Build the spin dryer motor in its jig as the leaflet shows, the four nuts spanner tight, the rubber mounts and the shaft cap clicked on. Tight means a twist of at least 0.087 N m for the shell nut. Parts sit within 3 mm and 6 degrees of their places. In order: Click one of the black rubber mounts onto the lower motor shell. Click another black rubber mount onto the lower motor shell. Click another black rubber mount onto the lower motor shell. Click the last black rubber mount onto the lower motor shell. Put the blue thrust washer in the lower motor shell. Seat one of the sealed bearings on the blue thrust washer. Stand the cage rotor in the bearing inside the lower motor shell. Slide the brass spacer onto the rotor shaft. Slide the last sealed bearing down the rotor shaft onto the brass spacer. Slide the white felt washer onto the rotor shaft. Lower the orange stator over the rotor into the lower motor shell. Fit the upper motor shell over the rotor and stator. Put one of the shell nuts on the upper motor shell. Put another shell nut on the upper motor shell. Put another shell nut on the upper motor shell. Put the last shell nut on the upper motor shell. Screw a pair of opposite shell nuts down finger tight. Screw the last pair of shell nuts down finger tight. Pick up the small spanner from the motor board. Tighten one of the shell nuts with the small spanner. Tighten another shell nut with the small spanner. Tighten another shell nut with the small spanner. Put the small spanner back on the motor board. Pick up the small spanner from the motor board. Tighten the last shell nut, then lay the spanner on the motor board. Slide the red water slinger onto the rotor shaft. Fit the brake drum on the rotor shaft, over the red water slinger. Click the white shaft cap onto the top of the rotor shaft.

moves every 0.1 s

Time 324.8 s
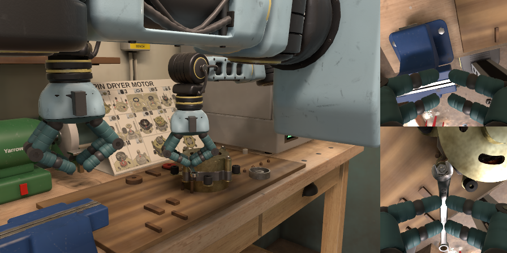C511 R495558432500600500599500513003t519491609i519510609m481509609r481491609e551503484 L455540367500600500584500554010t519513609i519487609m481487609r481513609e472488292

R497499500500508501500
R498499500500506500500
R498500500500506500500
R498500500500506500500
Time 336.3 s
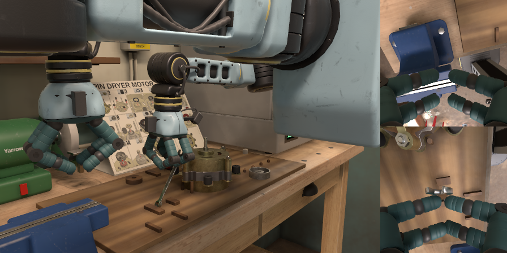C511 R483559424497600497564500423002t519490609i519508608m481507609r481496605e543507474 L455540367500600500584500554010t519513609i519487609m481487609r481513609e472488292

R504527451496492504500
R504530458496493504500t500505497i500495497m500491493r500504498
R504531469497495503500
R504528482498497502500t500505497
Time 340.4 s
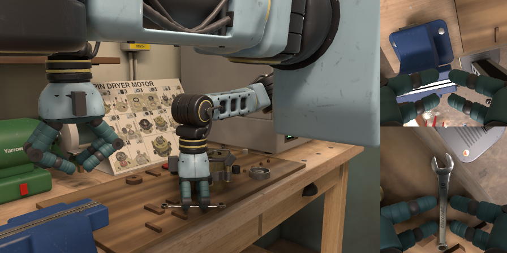C511 R497579422500600500509500400012t519485609i519514609m481515609r481485609e552520476 L455540367500600500584500554010t519513609i519487609m481487609r481513609e472488292

Rt500505500m500495500
Rt500505500i500495500m500495500r500505500
Rt500505500i500495500m500495500r500505500
Rt500499500i500501500m500495500r500499500
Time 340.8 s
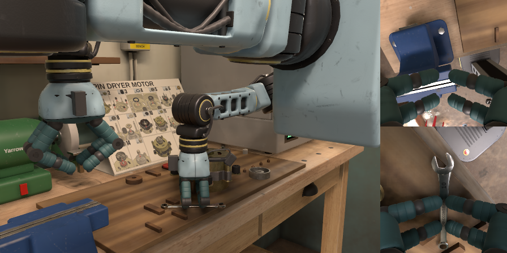C511 R497579422500600500509500400002t519491609i519510609m481509609r481491609e552520476 L455540367500600500584500554010t519513609i519487609m481487609r481513609e472488292

Rt500501498i500497497m500498498r500502498
Rt500503497i500495496m500496496r500504496
Ri500494496m500496496r500506496
R502501501t500504497m500495496
Rt500505497i500493496m500494496r500507496
hold
R502499500501500500500i500492495m500493495r500508495
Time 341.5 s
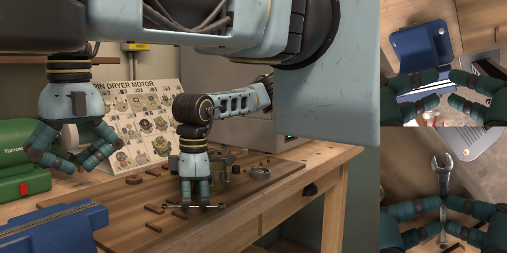C511 R497579422500600500509500400002t519491609i519509609m481508609r481490609e552520476 L455540367500600500584500554010t519513609i519487609m481487609r481513609e472488292

R501498500
R501494499501499500500t500506496i500491494m500492494r500509494
R499489497500497500500
R495483492500491501500
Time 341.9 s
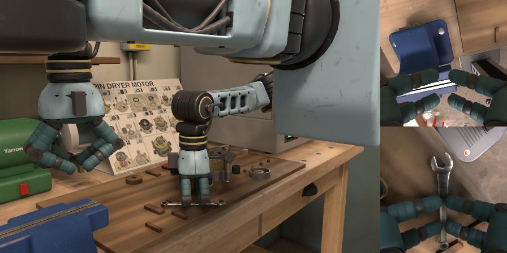C511 R497576422500600500511500401002t519491609i519509609m481508609r481491609e551519476 L455540367500600500584500554010t519513609i519487609m481487609r481513609e472488292

R491481487500484500500
R486483480500476500500
R482488476500470500500
R479493473500466500500
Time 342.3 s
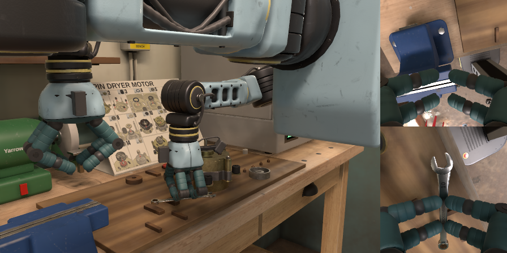C511 R491571415500600500539500408002t519491609i519509609m481508609r481491609e545516472 L455540367500600500584500554010t519513609i519487609m481487609r481513609e472488292

R479497473500466500500
R482502476500469500500
R485507480500475501500
R490512486500482501500
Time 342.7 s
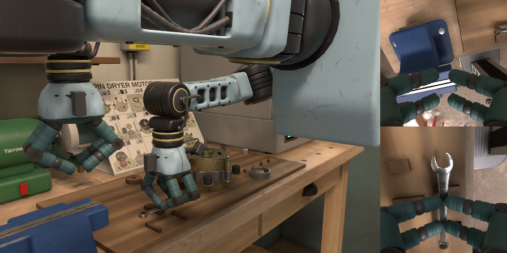C511 R485573407501600501568500427002t519491609i519509609m481508609r481491609e538513463 L455540367500600500584500554010t519513609i519487609m481487609r481513609e472488292

R494515491500489501500i500490492
R498513495
R500509499500498501500
hold
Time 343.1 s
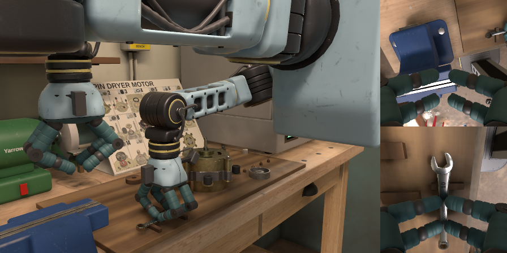C511 R483577405500600501573501432002t519491609i519509609m481508609r481491609e537514459 L455540367500600500584500554010t519513609i519487609m481487609r481513609e472488292

hold
hold
R501500500499500500500t500503498i500495496m500496497r500504497
R501499500t500501500i500500501m500499500r500500499
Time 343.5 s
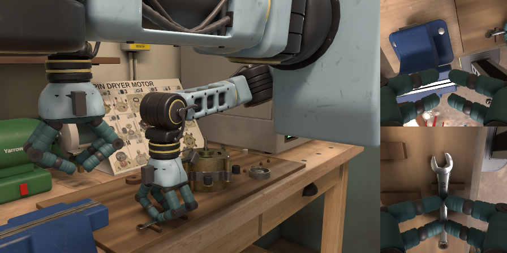C511 R483577405500600501574500432002t519491609i519509609m481508609r481491609e537514459 L455540367500600500584500554010t519513609i519487609m481487609r481513609e472488292

R502498500t500498500i500502500m500502500r500498500
R503497501499500501500t500495500i500505500m500505500r500495500
R504497502499499501500m500506500
R505498503
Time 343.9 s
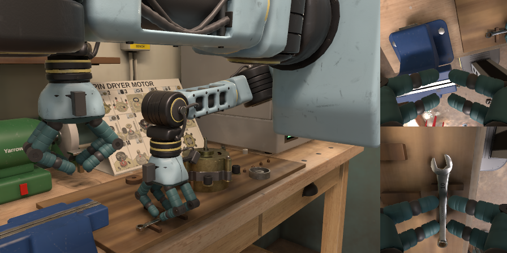C511 R484576406499600499574500433010t519486609i519513609m481513609r481487609e537514460 L455540367500600500584500554010t519513609i519487609m481487609r481513609e472488292

hold
hold
hold
R501499500
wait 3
R502501501
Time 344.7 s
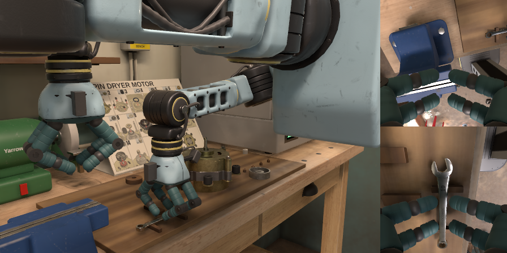C511 R484576406499600499574500433012t519486609i519514609m481514609r481486609e538514461 L455540367500600500584500554010t519513609i519487609m481487609r481513609e472488292

R502502502501499499500
R502503502
R502503501
hold
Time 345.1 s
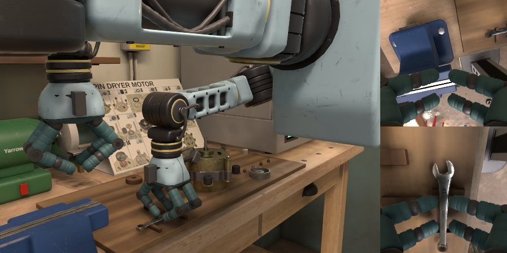C511 R485577407500600500575500434012t519486609i519514609m481514609r481486609e538514461 L455540367500600500584500554010t519513609i519487609m481487609r481513609e472488292

hold
hold
R501499500t500505500i500495500m500495500r500505500
hold
Rt500505500m500495500
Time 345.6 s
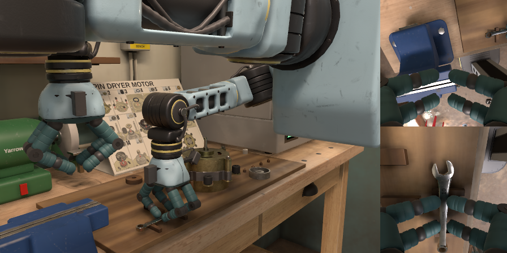C511 R485577407500600500575500434004t519490609i519511609m481511609r481489609e538514461 L455540367500600500584500554010t519513609i519487609m481487609r481513609e472488292

R501500500500500501500t500505500m500495500r500505500
Rt500499500i500501500m500495500r500499500
Rt500500499i500499500m500499500r500501500
Rt500502498i500495497m500497497r500504497
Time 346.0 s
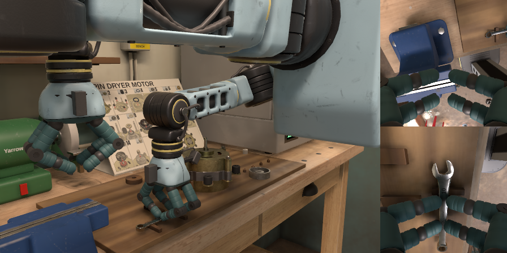C511 R485577407500600500575500434003t519491609i519510609m481508609r481490609e538514461 L455540367500600500584500554010t519513609i519487609m481487609r481513609e472488292

Rt500504498m500496497r500505497
Ri500495497m500496497r500506497
R502500501t500504498i500494496m500495496r500506496
R502494502t500504497i500493495m500494495
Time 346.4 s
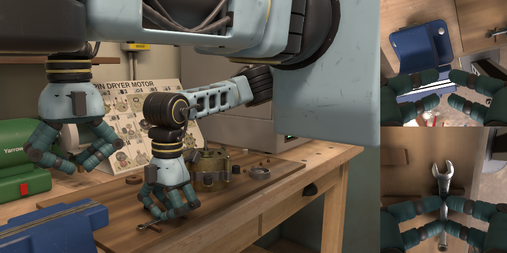C511 R485577407500600500575500434003t519491609i519510609m481508609r481491609e538514461 L455540367500600500584500554010t519513609i519487609m481487609r481513609e472488292

R502486504499500499500t500505497r500507495
R501474511499499499500i500492495m500493495
R501465521500498500500t500506496i500491494m500492494r500508494
R502460534500497500500
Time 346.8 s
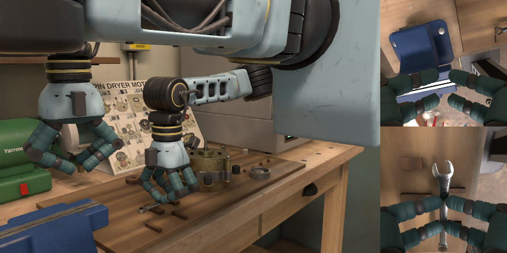C511 R485568411500600500576500435003t519491609i519510609m481508609r481491609e538511465 L455540367500600500584500554010t519513609i519487609m481487609r481513609e472488292

R502460545500496500500t500507495i500490493m500491493r500509493
R502463554500496500500
R501468559500495499500
R501478562500495499500
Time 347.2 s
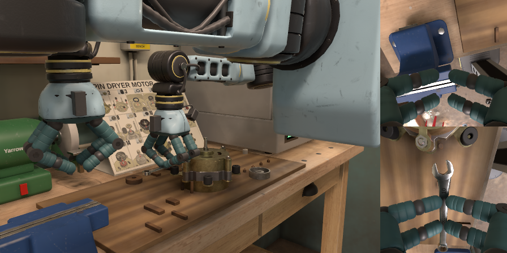C511 R484556429500600499579500439003t519491609i519510609m481508609r481491609e544505476 L455540367500600500584500554010t519513609i519487609m481487609r481513609e472488292

R502488564500494499500
R502498563501495500500
R502503560501495500500
R502505550501496500500
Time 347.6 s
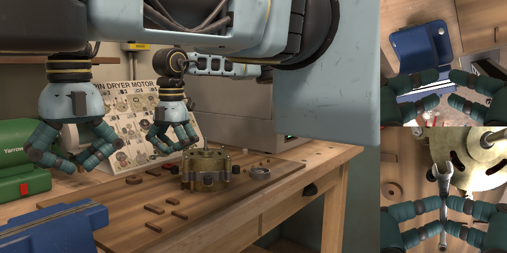C511 R485555451500600499583499444003t519491609i519510609m481508609r481491609e552502485 L455540367500600500584500554010t519513609i519487609m481487609r481513609e473488292

R502505538500497500500
R502503522
R501501510
hold
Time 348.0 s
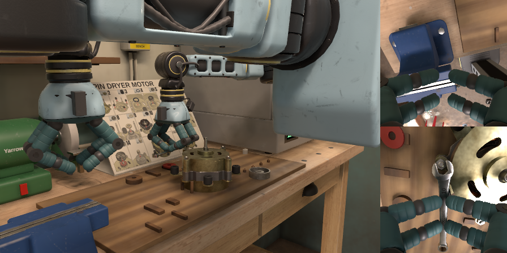C511 R485556458500600499584499445003t519491609i519510609m481508609r481491609e555502488 L455540367500600500584500554010t519513609i519487609m481487609r481513609e473488292

R501499500501500500500
hold
hold
R501500498500499500500
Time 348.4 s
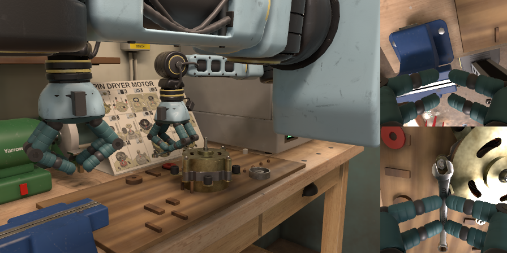C511 R484556458501600500584499445003t519491609i519510609m481508609r481491609e555502488 L455540367500600500584500554010t519513609i519487609m481487609r481513609e473488292

R501500495500498500500
R501500493500497500500
R501500493500497500500m500492494
R501502494
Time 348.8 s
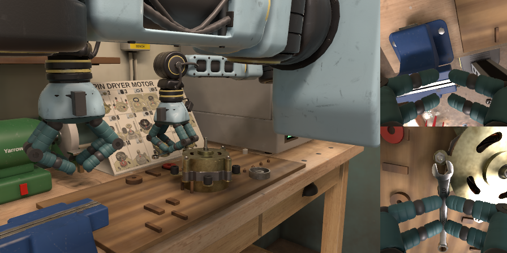C511 R484557456501600500586499448003t519491609i519510609m481508609r481491609e554502487 L455540367500600500584500554010t519513609i519487609m481487609r481513609e473488292

R501503496500498501500
R501504499
hold
R502502502500500500500
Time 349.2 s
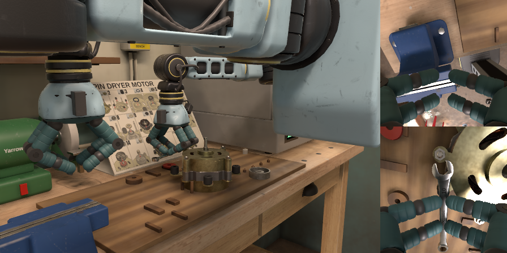C511 R484558456500600500586500449003t519491609i519510609m481508609r481491609e554502487 L455540367500600500584500554010t519513609i519487609m481487609r481513609e473488292

R503501502
R503500502
hold
hold
hold
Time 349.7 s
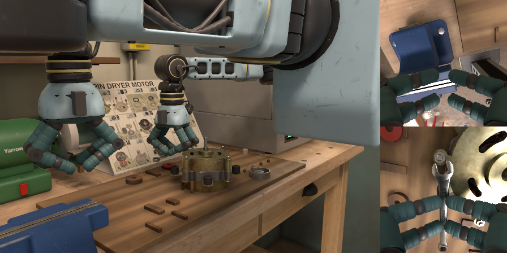C511 R485558456500600500586500449003t519491609i519510609m481508609r481491609e555503487 L455540367500600500584500554010t519513609i519487609m481487609r481513609e473488292

hold
R502499501499500499500
R502499501499500498500
R501499501498500497500
R501499500
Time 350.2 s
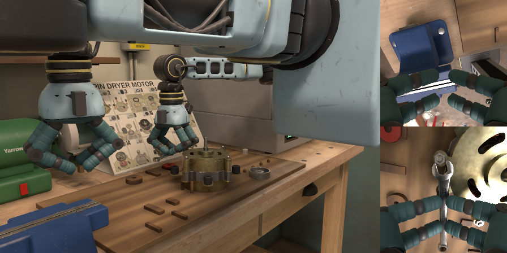C511 R485558457502600499586497449003t519491609i519510609m481508609r481491609e554502487 L455540367500600500584500554010t519513609i519487609m481487609r481513609e473488292

hold
hold
hold
R501499500500501500500
R500499500
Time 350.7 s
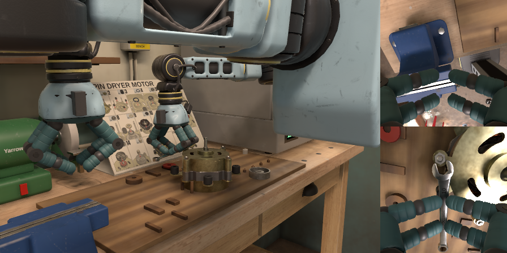C511 R485558457504600498586496449003t519491609i519510609m481508609r481491609e554502486 L455540367500600500584500554010t519513609i519487609m481487609r481513609e473488292

R499499501500503499500
R498499502500505499500
R498500503500507499500
R498500503500508500500t500507494i500490491m500492494r500508494
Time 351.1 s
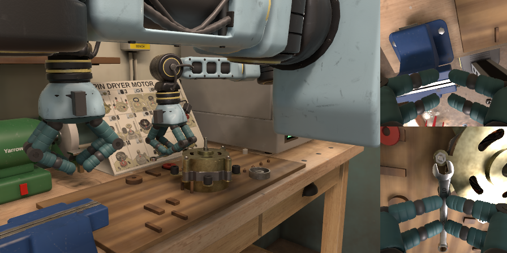C511 R484558457505600498582495444003t519491609i519510610m481508609r481491609e553502486 L455540367500600500584500554010t519513609i519487609m481487609r481513609e473488292

R498500503500508500500
R498499503500507500500
R499499503500507500500
R499499503501506501500
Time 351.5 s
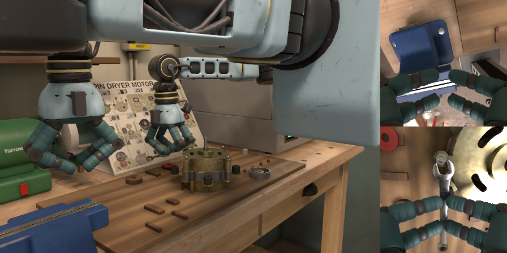C511 R482558458505600497577495436003t519491608i519511609m481509609r481491609e552502485 L455540367500600500584500554010t519513609i519487609m481487609r481513609e473488292

R500500503501506501500
R501500504501505502500
R502499504502504502500
R502499503502502502500
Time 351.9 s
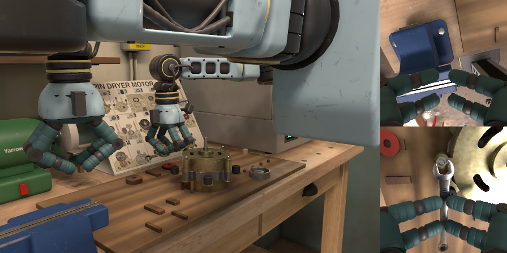C511 R482558460503600499573497432003t519491608i519511609m481509610r481491609e553503486 L455540367500600500584500554010t519513609i519487609m481487609r481513609e473488292

R503499503502501502500
R503499503502500502500
R503499503
R503499502
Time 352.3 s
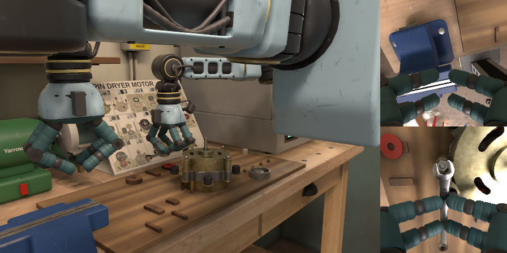C511 R483558460501600501573500432003t519491608i519511609m481509610r481491609e554502487 L455540367500600500584500554010t519513609i519487609m481487609r481513609e473488292

hold
hold
hold
Rt500506495i500489490m500491493r500507495
R501500500500502500500
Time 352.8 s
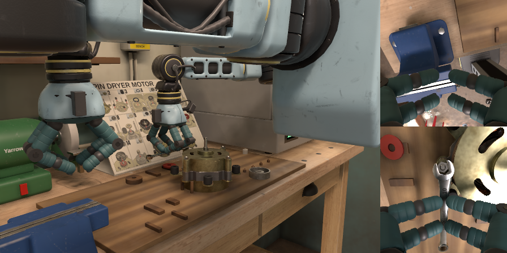C511 R483558461501600501573500432003t519491608i519510609m481509609r481491609e554502487 L455540367500600500584500554010t519513609i519487609m481487609r481513609e473488292

R499500503499508501500
R497499506499516501500
R496499508499521501500
R495500509500524501500
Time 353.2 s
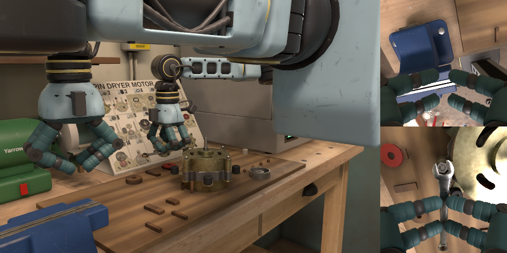C511 R481558462500600500560500420003t519491608i519510609m481508609r481491609e554503487 L455540367500600500584500554010t519513609i519487609m481487609r481513609e473488292

R496500510500524501500
R497500510500524500500
R497499511500524500500
R498499511500524500500
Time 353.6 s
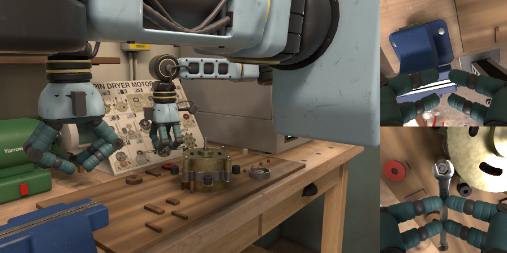C511 R479558466500600500534499406003t519491608i519510609m481508609r481491609e553503486 L455540367500600500584500554010t519513609i519487609m481487609r481513609e473488292

R499499509500520501500
R500499507500515501500
R501499505501510500500
R501499503501507500500
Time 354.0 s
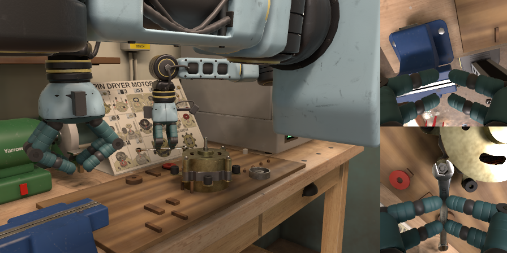C511 R479558468500600500517500401003t519491608i519510609m481508609r481491609e554503486 L455540367500600500584500554010t519513609i519487609m481487609r481513609e473488292

R501500503500506500500
R501499503500506500500t500506496
R501499503500506500500
R501499503500506500500
